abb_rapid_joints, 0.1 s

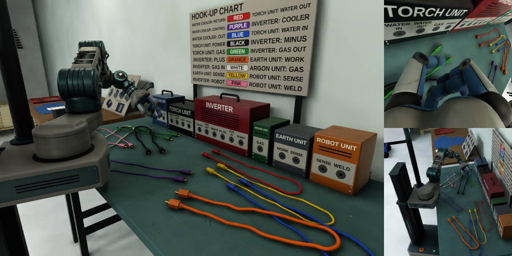R joints -68 -8 59 74 77 48 150, 440 418 112, 54 -54 -65, -71 -71 0, 25, tips 0 -22 158, -16 0 122, 0 22 157, 23 0 94. Torso joints 594. Base. Camera 138 -742 391, 37 88 -28, 92 -39 -2
MoveAbsJ [-67.7,-8.3,58.9,73.8,77.1,47.8,150.1], vmax, fine, tool0;
g_MoveTo 25.1;
Set_thumb [0.0,-21.7,157.6];
Set_index [-16.2,0.0,121.9];
Set_middle [0.0,22.5,157.4];
Set_ring [22.8,0.0,94.3];
Set_torso [593.6];
Set_base [0.0,0.0,0.0];

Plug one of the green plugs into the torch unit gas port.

MoveAbsJ [-67.6,-8.1,59.9,72.4,77.2,47.7,149.5], vmax, fine, tool0;
Set_thumb [0.0,-22.6,156.9];
Set_index [-23.2,0.0,109.5];
Set_middle [0.0,22.6,157.4];
Set_ring [23.4,0.0,98.3];
